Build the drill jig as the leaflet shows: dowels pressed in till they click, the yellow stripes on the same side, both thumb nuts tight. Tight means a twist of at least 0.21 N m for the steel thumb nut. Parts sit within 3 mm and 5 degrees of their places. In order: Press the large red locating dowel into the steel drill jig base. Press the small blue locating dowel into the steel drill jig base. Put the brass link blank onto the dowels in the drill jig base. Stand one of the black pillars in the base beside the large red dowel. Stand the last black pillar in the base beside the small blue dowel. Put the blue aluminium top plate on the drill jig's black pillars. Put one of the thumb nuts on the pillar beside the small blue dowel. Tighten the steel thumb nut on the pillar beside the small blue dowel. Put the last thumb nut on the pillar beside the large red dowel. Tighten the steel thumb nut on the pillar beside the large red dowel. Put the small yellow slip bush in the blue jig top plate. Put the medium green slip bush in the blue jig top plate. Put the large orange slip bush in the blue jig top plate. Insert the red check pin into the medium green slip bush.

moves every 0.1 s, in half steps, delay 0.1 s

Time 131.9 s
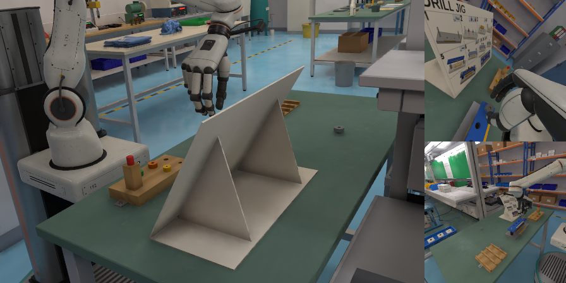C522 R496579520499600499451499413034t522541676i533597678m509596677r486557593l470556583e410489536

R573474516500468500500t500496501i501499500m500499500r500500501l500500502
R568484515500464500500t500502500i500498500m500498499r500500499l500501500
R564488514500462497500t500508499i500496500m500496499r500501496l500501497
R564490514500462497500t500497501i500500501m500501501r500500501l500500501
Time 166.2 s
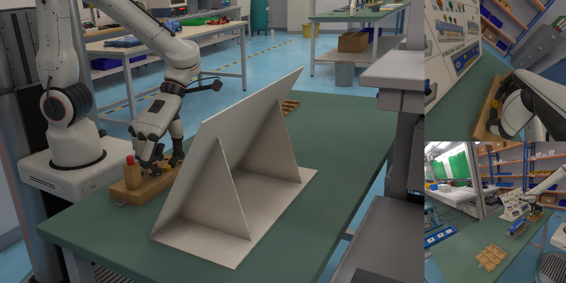C522 R460610478499600499442499419013t524542655i525591656m509562605r486557594l470555584e394486530

Rt500503500i500495500
Rt500497500i500495500
Rt500497500i500495500
R497500500i500495500
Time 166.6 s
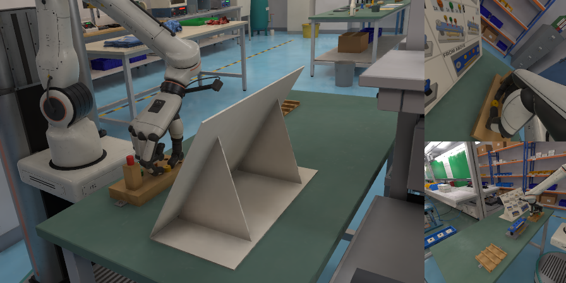C522 R460610478499600499442499419009t524544655i525586656m509562605r486557594l470555584e394486530

Ri500495500
Ri500495500
Ri500499500
Rt501506499i501498499m500500499r500500498l501501499
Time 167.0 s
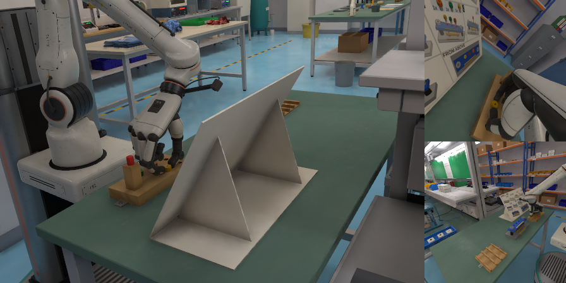C522 R460609478499600499442499419008t524542655i526581657m509561605r486557594l470555584e393486530

Rt501510497i501494497m500500496r500500496l501501497
Rt501512496i501491496m500499495r500500496l501501496
Rt501506498i501494497m500500495r500500496l501501496
Rt500503499i500497498m500500495r500500496l501501496
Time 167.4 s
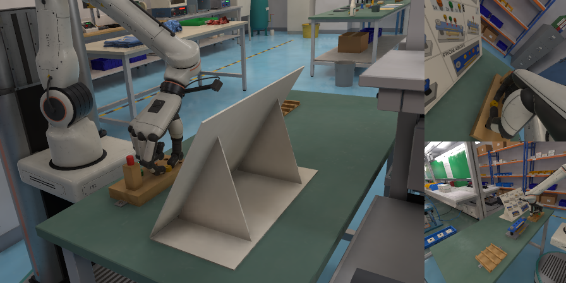C522 R460610478499600499442499419004t524546654i526581656m509561601r486557590l470556581e393486530

Rm500500496r500500496
Rm500500496r500501496l500501497
Ri501497499m500500496r500501496l500501497
Rm500500496r500501496l500501497
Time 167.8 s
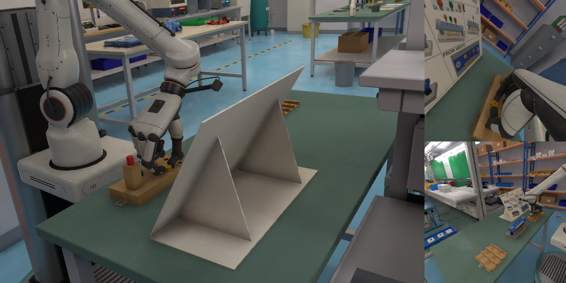C522 R460610478499600499442499419005t524545654i526581656m509561595r486558585l470558577e393486530

Rm500501496r499501496l500501497
hold
R500502500m500502498r499502498
hold
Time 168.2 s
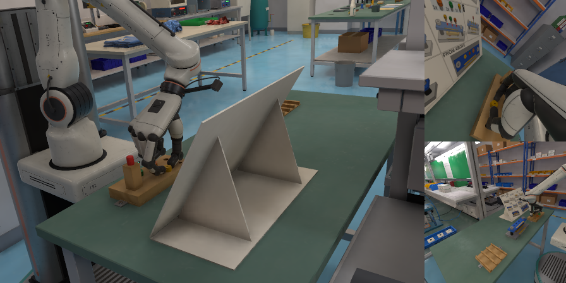C522 R460610478499600499442499419006t524545654i526582656m509562591r486559581l469559573e394486530

Ri500496498m500501499r500502499
Rt501505498i500495498r500502499
Rt501506498i501494498m500500499l500501499
Rt501505498i501495498
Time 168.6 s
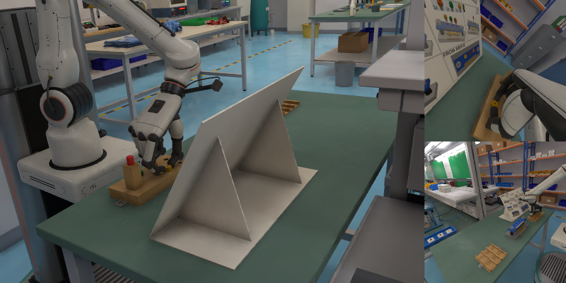C522 R460610478499600499442499419006t524545654i526581656m509564589r486561580l469560572e394486530

R498500499t501506498i501494498
R498496499t501508497i501493497
R500490500t501507498i501494498
R500484500t501503499i501497499r500500499
R498484499
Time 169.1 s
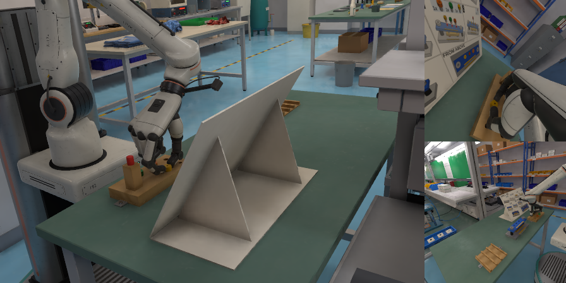C522 R460608478499600499442499419006t524546654i526581656m509564589r486561580l469560572e392486530

hold
R500498500
hold
hold
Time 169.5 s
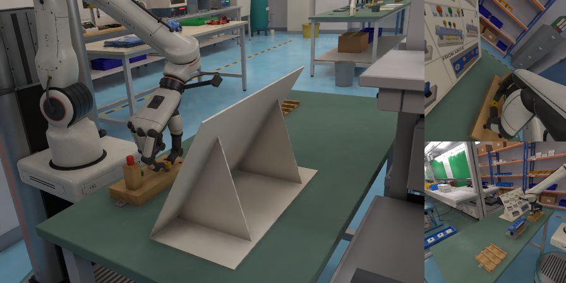C522 R460607478499600499442499419006t525545655i526581657m509564589r486561579l469560572e392486530

R498488499
R502476501
R516464508
R534456518501502498500
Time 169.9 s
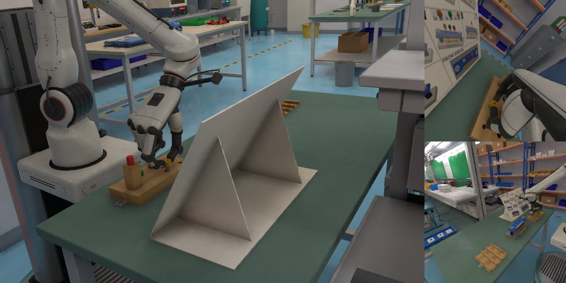C522 R462602478500600499442499419006t525545655i526581657m509564589r486561579l469560572e390486530

R554452532504506498500i500496498
R567456545504510498500t500505498i500495497
R570462553505512497500t501506498i501494497
R570468560507512495500t500507497i501494496
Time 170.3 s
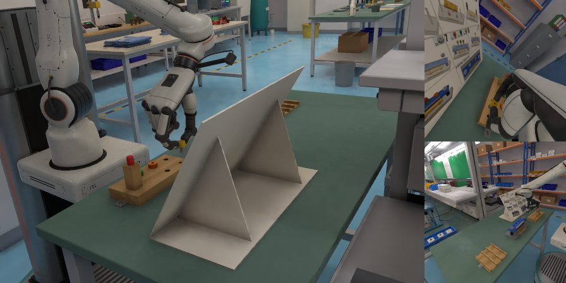C522 R474593486501600500437501422006t525545654i526581656m509564589r486561579l469560572e398487530

R567472566507512495500t501508497i502493496
R566474571507512495500t501509497i502492496
R562478575505512494500
R559482580505512494500t501510496i501491496
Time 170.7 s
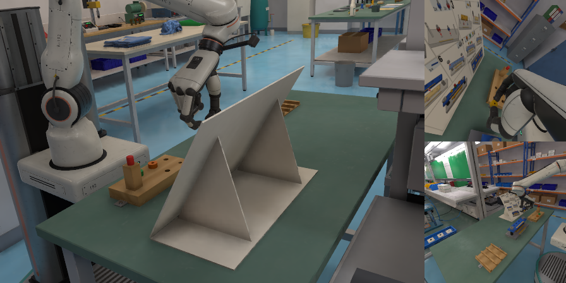C522 R489587501504600503430505429005t524546654i527581656m509564589r486561579l469560572e409489531

R552486582507512495500
R548488586508512494500
R542494587506512492500
R537498590506512492500
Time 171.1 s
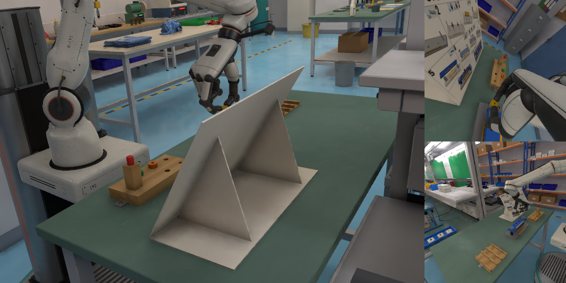C522 R501584520509599505424510436005t524546654i526581656m509564589r486561579l469560572e418492535

R530504592505512494500
R525510589505512494500
R517520577
R508526556504504495500
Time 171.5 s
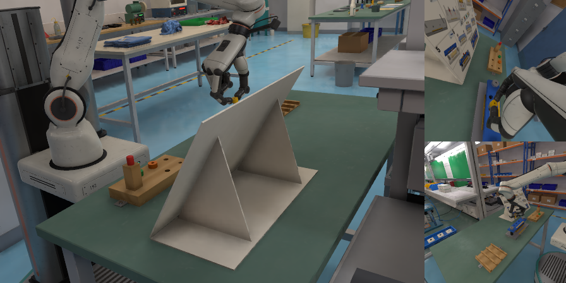C522 R508586540513599506419514444005t524546654i526581656m509564589r486561579l469560572e425496540

R503526531
R500520510
R497510500
hold
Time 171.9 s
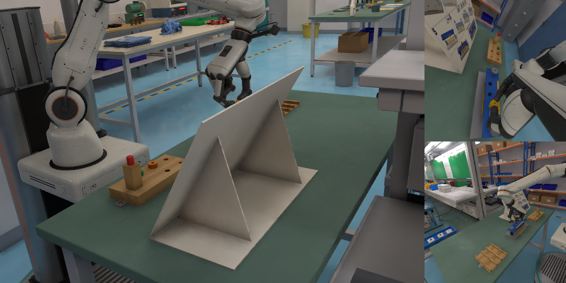C522 R509591546514599507418516445005t524546654i526581656m509564589r486561579l469560572e427497541

Rt501508498i502492497
Rt501504499i501495498
R498500499
R496502502
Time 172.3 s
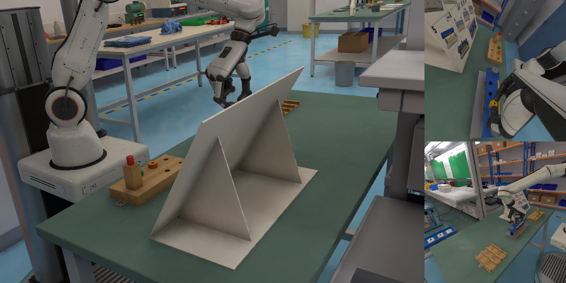C522 R509592546515599507418516445005t524546655i526581657m509564589r486561579l469560572e426496541

R495504503
R496504505
R497502500
R497502500
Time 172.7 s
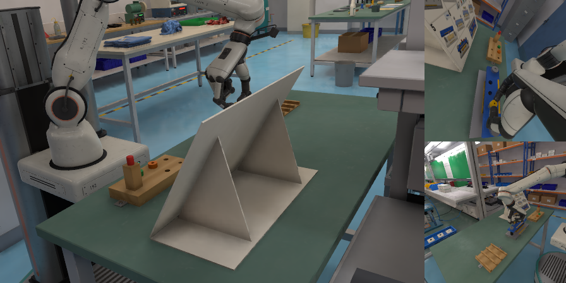C522 R509593547515599507418516445005t525546655i526581656m509564589r486561579l469560572e426496541

R496504499
R494504498
hold
R494500498
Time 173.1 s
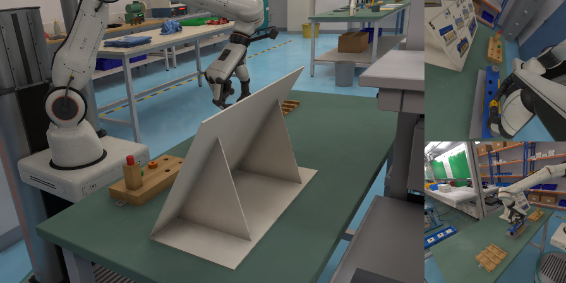C522 R508594547515599507418516445005t525546654i526581656m509564589r486561579l469560572e426496541

R495500496500500503500
R500500500495500509500
R505500504490500515500
R506502505488500518500t500505498
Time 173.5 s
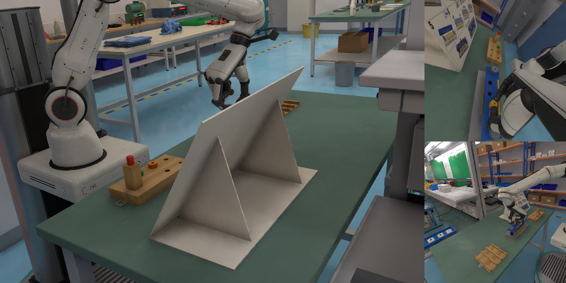C522 R508594547508600504418509444005t525546655i526581656m509564589r486561579l469560572e430499543

R505504504489500517500t500506498i501493497
R503504503491500511500t500507497
Rt501508497i502492496
hold
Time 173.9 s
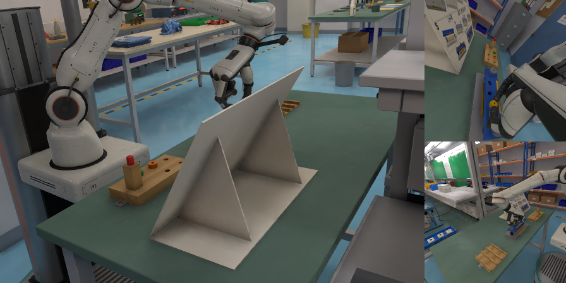C522 R509594547500600498417498444005t524546654i526581656m509564589r486561579l469560572e437503545

Rt501504499i501496498
hold
R498502499
R498506499
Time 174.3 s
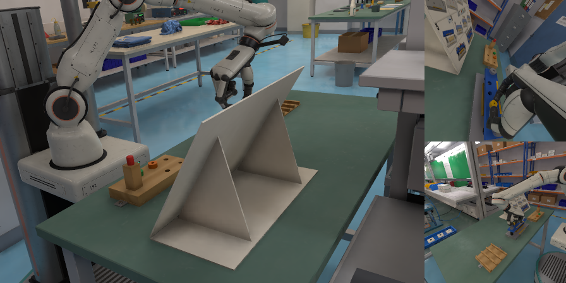C522 R509595547500600497417498444006t524546655i526581656m509564589r486561579l469560572e437503545

R497510500
R497510500
R498508499
R498504499
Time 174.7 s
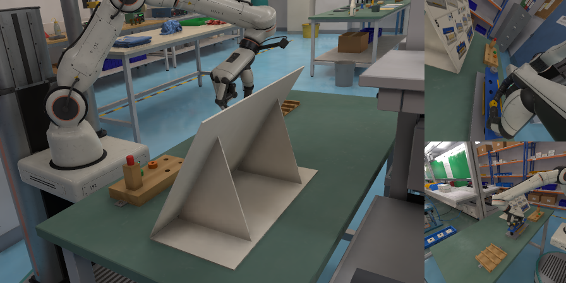C522 R509597547500600497417498444006t525546655i526581656m509564589r486561579l469560572e437504546

hold
Rt500505499
Rt500505498i500495498
Rt500506498
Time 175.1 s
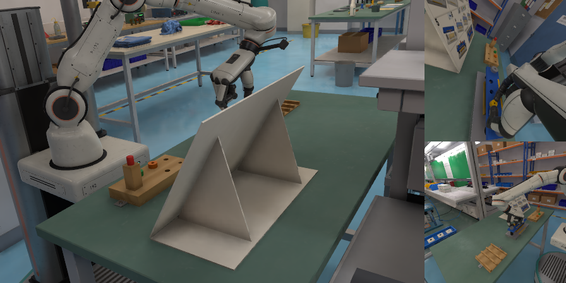C522 R509597547500600498417499444004t525547655i526580656m509564589r486561579l469560572e437504545

Rt500505498i500496498m500500501r500500501l501499501
Rt500502500i500499500l500500501
R498502499t500499500i500502500m500499502r500499501l500500501
Rt500497500i500504500r500499501l500500501
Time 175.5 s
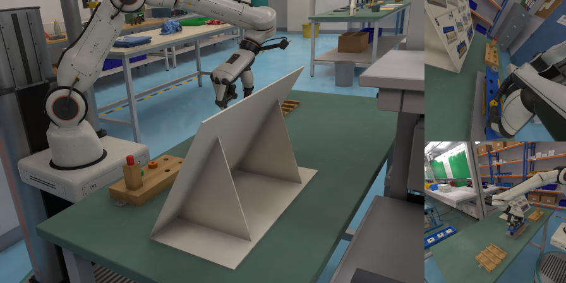C522 R509597547500600498417499444004t525547655i526581656m509564590r486561580l469560573e437504545

Rt500497500i500504500m500499503r500499502l501499502
Rt500494500i499508500m500499507r500498506l501498505
Rt500494502i499509501m500500509r500498508l502497507
Rt500496501i499507501m500500509r499499508l502498507
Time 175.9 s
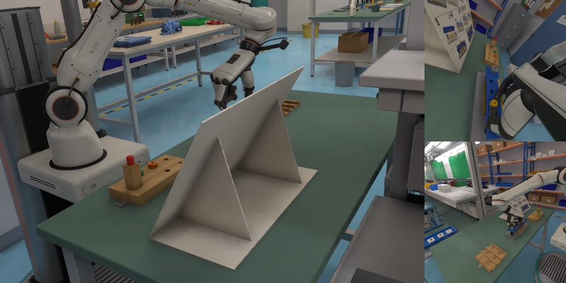C522 R509598547500600498417499444011t525542654i525588656m509562596r486559585l468558577e437504546

Rt500499500m500500507r499499506l501499505
Rr500499504l501499503
R498500499t500501500r500499503
R498490499m499500501l501500501
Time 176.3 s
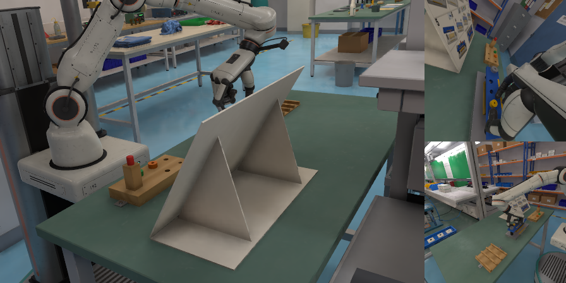C522 R509597547500600497417498444016t525540654i525593656m509562604r486557593l469555584e437504546

R497478497t499499500i499501500
R489464488
R476458475t500499500
R457464454500502500500
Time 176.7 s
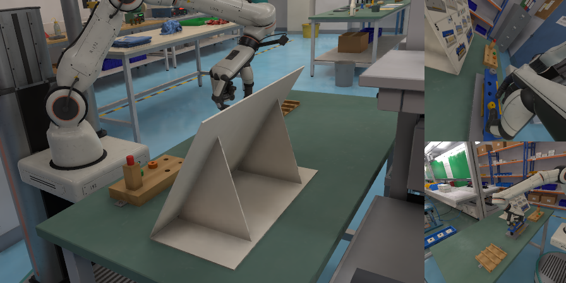C522 R507592545500600498417499444017t524539654i524594656m509562605r486557594l470556584e433501544

R441472436500504500500
R432480425
R429486423500506503500
R429490420500506503500
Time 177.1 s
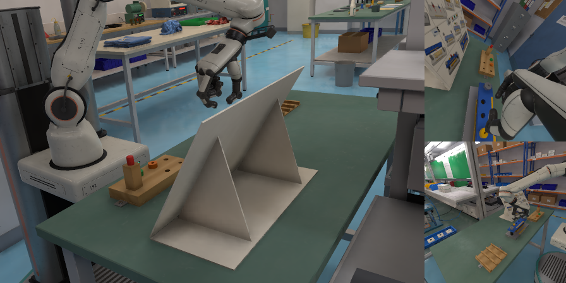C522 R495587531501600499416500446018t524539655i524594656m509562605r486557594l470556584e419493537

R429494420499506502500
R427498422499506502500
R429500420497506503500
R430502421497506503500
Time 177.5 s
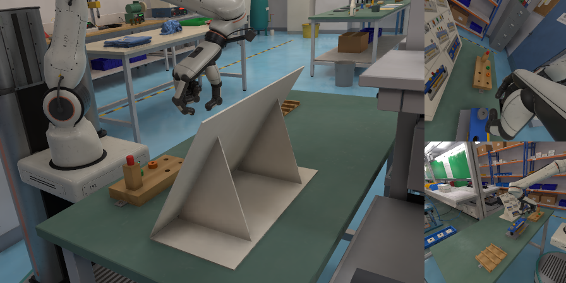C522 R479586514501600500414501449018t524539655i524594656m509562605r486557594l470556584e405488532

R430506421497506503500
R429508420497506503500
R430512421497506503500
R430518421499506502500
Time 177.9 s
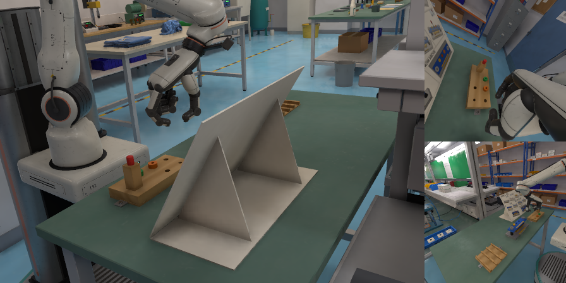C522 R464587497500600500412500453018t524539655i524594656m509562605r486557594l470556584e393486530

R430524421499506502500
R435532428497506503500
R440540435496506502500
R454548449496504502500
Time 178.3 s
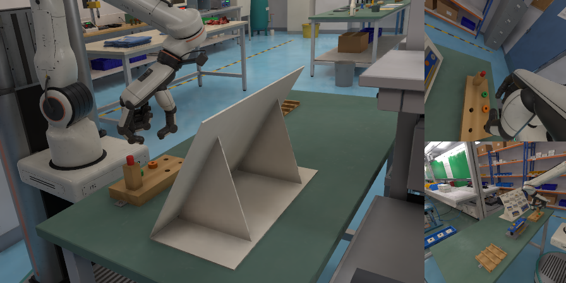C522 R449594481500600501410501457018t524539655i524594656m509562605r486557594l470556584e388486531

R470550467
R486540483
R495526493
R497512497
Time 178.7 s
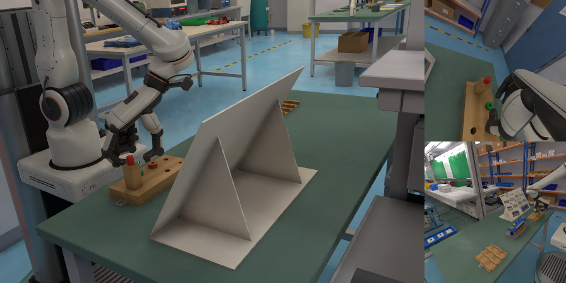C522 R443603474500600500409500458018t524539655i524594656m509562605r486557594l470556584e391486529

hold
R500498500500502500500
hold
hold
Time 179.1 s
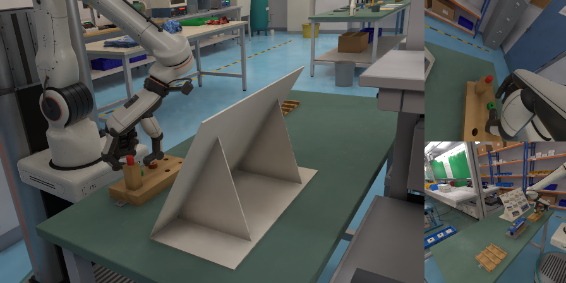C522 R443604474500600500409500459018t524539655i524594656m509562605r486557594l470556584e391486529

R498508499
R498516499
R498522499
R500522500
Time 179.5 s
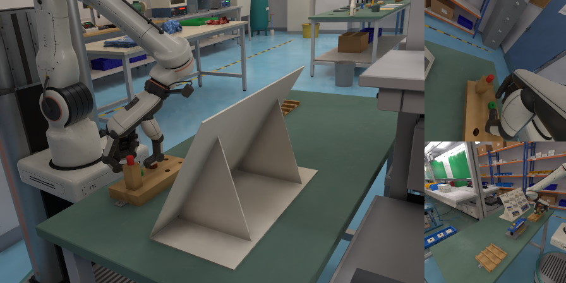C522 R443607474500600500409499459018t524539655i524594656m509562605r486557594l470556584e393486528

R499516502
R497510500498498499500
hold
R500504500500500500500
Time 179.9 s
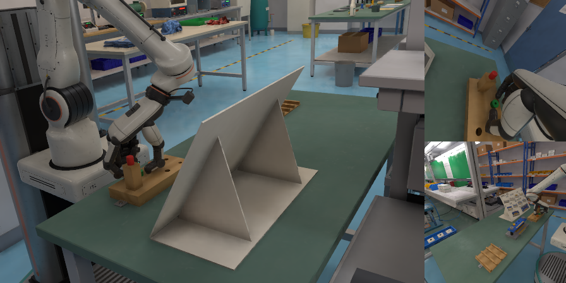C522 R443610474500600499409499458017t524539654i524594655m508562605r486557594l470556584e394487528

Ri500500502
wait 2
R500502500i500501502
Rt500503500i500498501
Rt500505500i500496501
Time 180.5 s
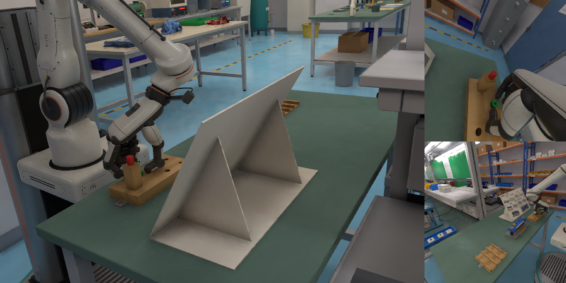C522 R443610474499600499409499459017t524540655i525593656m508562605r486557594l470556584e394487528

hold
R500502500t500503500i500496501
Rt500502500i500496501
Ri500495500
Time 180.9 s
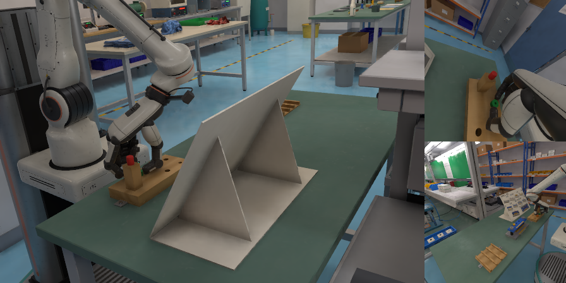C522 R443610474499600499409499459010t524544655i525590656m508562605r486557594l470556584e394487528

Rt500497500i501495500
Ri501495500
Ri500496501
Ri500496501
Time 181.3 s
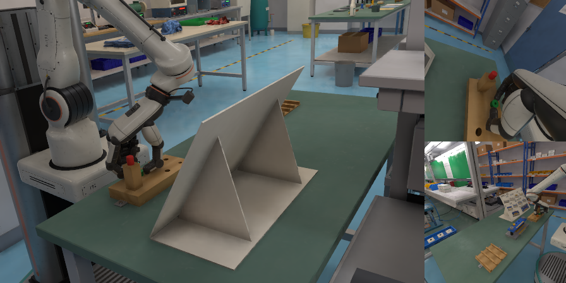C522 R443610474499600499409499458010t524542655i526584656m509561605r486557594l470556584e394487528

Ri500496501
Ri500496501
Rt500506499i500498499r500501499
Rt501510497i501495497m500500496r500500496l501501497
Rt501512496i501492496m500500495r500500496l501501496
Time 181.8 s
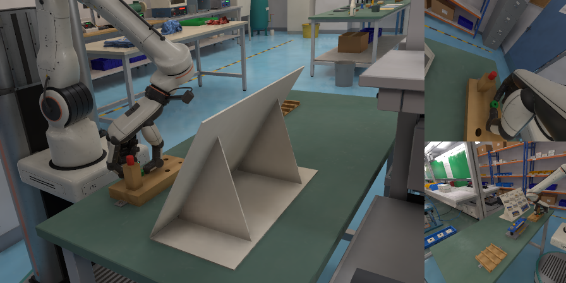C522 R443610474500600499409499459007t524544655i526582656m509562604r486557592l470556583e394487528

Rr500500496
Rt501510497m500500496r500500496l501501497
Rm500500496r500500496l501501497
Rm500500496r500501496l500501497
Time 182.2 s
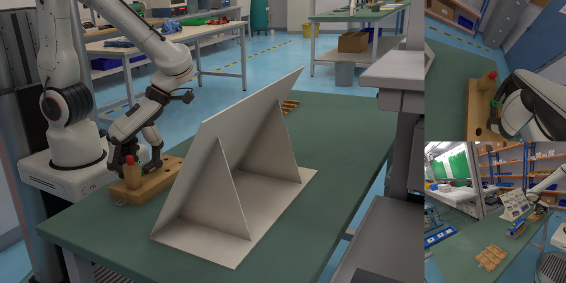C522 R443610474500600499409499458006t524545654i526582656m509562598r486557587l470557579e394487528

Rm500500496r500501496l500500497
Rm500500496r500501496l500501497
Rm500500496r500501496l500501497
R500498500m500501496l500501497
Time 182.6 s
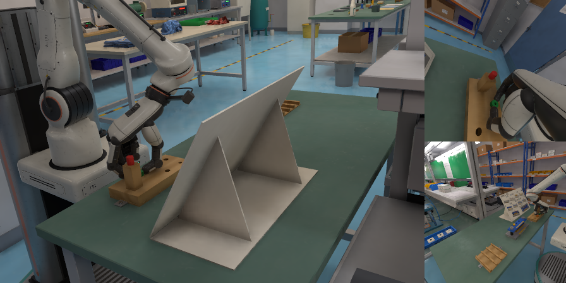C522 R443610474500600499409499458006t524545655i526582656m509562592r486558582l470558575e394487528

R500494500r499502498l500501498
R498488499t501508497m500502498r499502498
R498482499t501505498i501495498
Rt501504498i501496498r500502499
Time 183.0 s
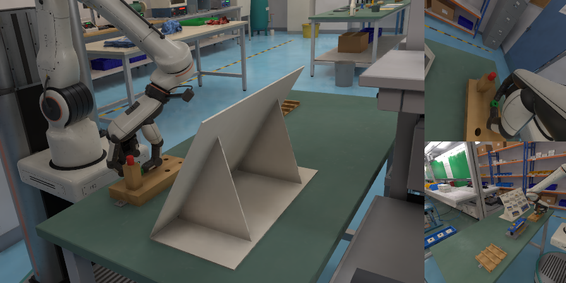C522 R443607474500600499409499458007t524545655i526583656m509564589r486560580l469560573e393486528

R499494502
R499498502
hold
R498498499
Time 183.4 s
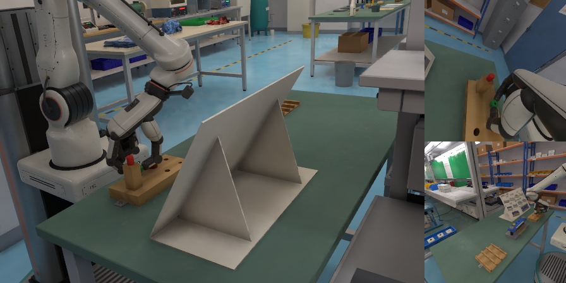C522 R443607474500600499409499458008t524544655i526583656m509564589r486561579l469560573e392486529

R498488499
R500476503
R506464521
R512456541501502498500
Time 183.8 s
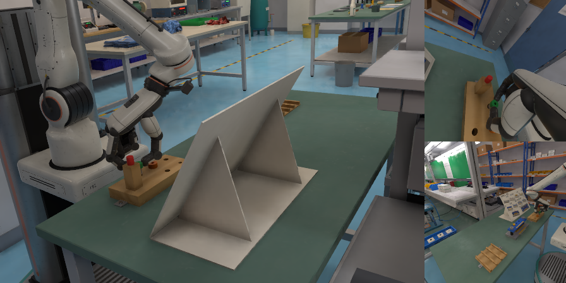C522 R444601477500600499409500459008t524544654i526583656m509564589r486561579l469560573e390486530

R523452563i501495498
R533456579503504497500t501506498i501494497
R542462587502506494500t501507498i501493497
R548468586504508493500t501508497i501492496
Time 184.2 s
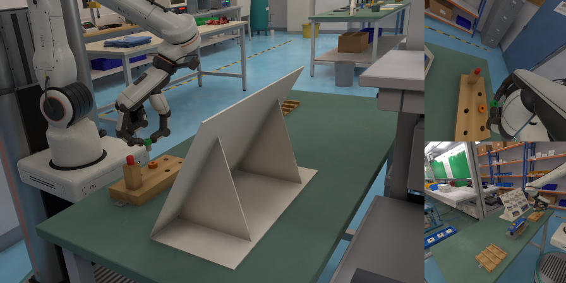C522 R451592492503600499408502461007t524545654i526583656m509564589r486561579l469560573e386486532

R553472586505506494500t501509497i501491496
R558476584507506495500t501510497
R561480577505506494500i502491496
R567482576506506492500
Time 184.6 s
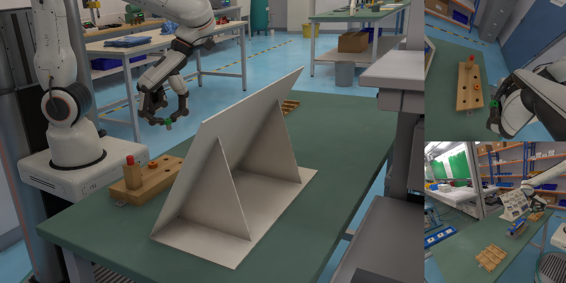C522 R466586512507600499406507467007t524545655i526582656m509564589r486561579l469560573e392486531

R571486572506506492500t501509496
R575488570504506493500
R580492566504506493500
R584498562505506491500
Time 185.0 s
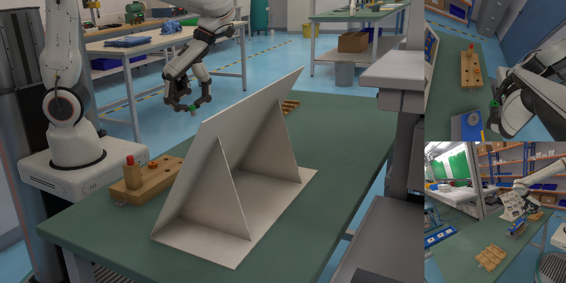C522 R481584526511599500405510471006t524546654i526582656m509564589r486561579l469560573e405488533

R586504553505506491500
R584510546505506491500
R572520536504504493500
R558528524
